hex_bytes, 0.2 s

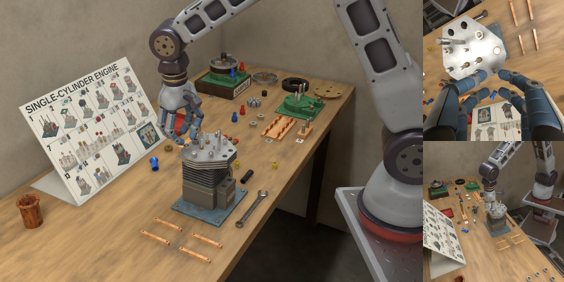R -74 554 946, 7 100 6, -77 9 -63, 19, tips 18 -18 146, 18 16 145, -18 16 145, -18 -15 145. Base. Camera 761, 0 52 86, 100 0 0

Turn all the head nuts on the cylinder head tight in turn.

85C7427177DA831A76FFF7FE81E7EC8007EF7E18007EC7E180080C7E2800800800
